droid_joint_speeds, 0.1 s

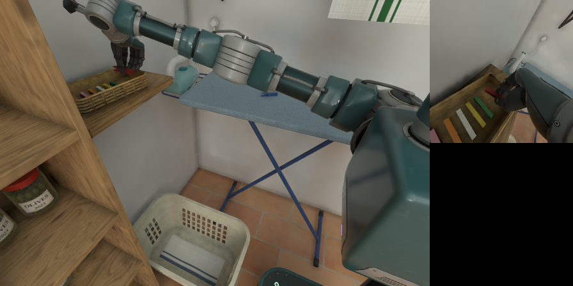R joints 100 6 -68 27 32 -95 92, 785 -199 1069, 29 1 -96, 23 -97 6, 5, tips 15 34 125, 21 55 127, 4 54 125, -13 51 122, -28 50 109. Torso joints 579. Camera 221 311 1320, 33 -70 -63, -91 -42 0

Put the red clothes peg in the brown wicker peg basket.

[0.19, -0.68, -0.36, -1.48, 0.28, 0.65, -0.25, 1.00, 0.000, 0.000, 0.000, 0.000, 0.000, 0.000, 0.000, 0.000, 0.000, 0.000, 0.000, 0.000, 0.000, 0.000, 0.000, -0.027]
